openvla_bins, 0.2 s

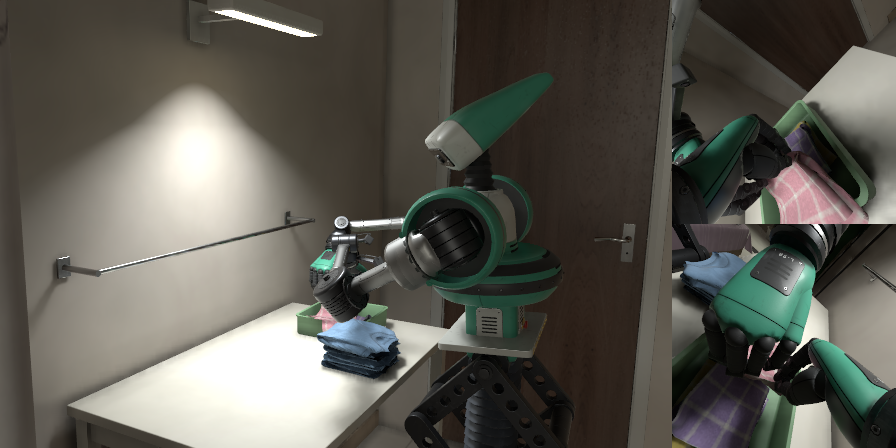R -23 215 1791, -4 99 13, -47 10 -88, 0, tips 15 40 124, 22 51 126, 7 50 126, -12 47 122, -28 49 109. L 50 220 1756, -19 94 30, -47 18 -86, 0, tips 13 -43 124, 18 -57 125, 2 -50 125, -12 -47 122, -28 -49 110. Base. Camera 1414, 1 -99 -15

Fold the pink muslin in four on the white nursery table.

136 133 142 128 128 128 0 128 128 128 128 128 128 128 128 128 128 128 128 128 128 128 136 133 142 130 129 128 0 128 128 128 128 128 128 128 128 128 128 128 128 128 128 128 128 128 128
